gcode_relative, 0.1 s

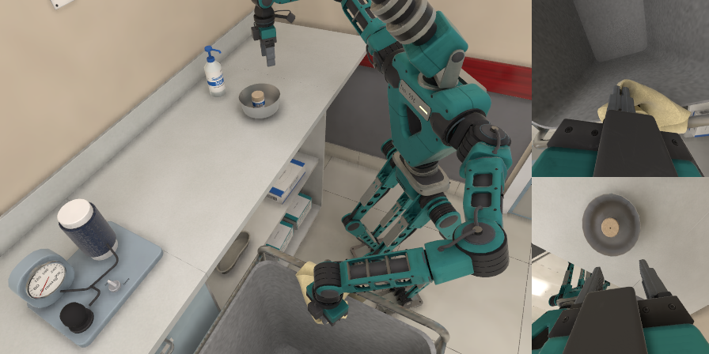R 408 -431 1110, 0 0 -100, 0 -100 0, 66. L 506 394 844, 0 0 -100, 34 -94 0, 4. Camera 660 711 1772, -11 -66 -74, -96 26 -9

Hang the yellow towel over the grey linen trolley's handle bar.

T2 G91 G1 X-4.7 Y-4.3 Z-9.0 A0.0 B0.0 C0.0 S0.0
